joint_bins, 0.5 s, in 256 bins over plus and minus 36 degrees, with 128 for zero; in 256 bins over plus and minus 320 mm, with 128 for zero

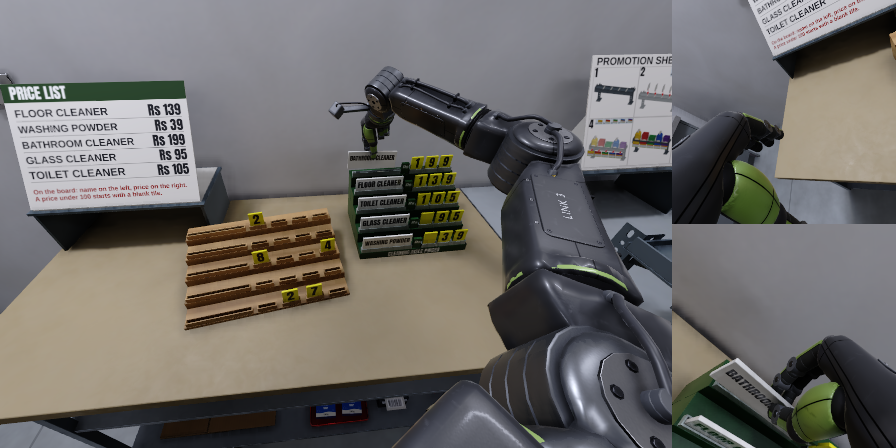R joints 104 59 -98 66 64 -69 36, 600 -542 235, -3 -17 -98, 88 -47 5, 1, tips 15 38 124, 24 54 125, 6 54 125, -10 43 56, -22 42 51. L joints 96 63 -60 115 79 -98 48, 450 275 336, 0 0 -100, -100 0 0, 96, tips 15 12 123, 21 -106 124, 4 -106 125, -13 -107 122, -28 -104 102. Torso joints 411. Base. Head -36 40. Camera 92 -51 570, 62 -45 -64, -59 -81 0

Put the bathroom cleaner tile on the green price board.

124 128 130 115 131 135 116 0 128 128 128 128 128 128 128 128 128 128 128 128 128 128 128 128 128 128 128 128 128 128 255 128 128 128 128 128 128 128 128 128 128 128 128 128 128 128 128 128 128 128 128 128
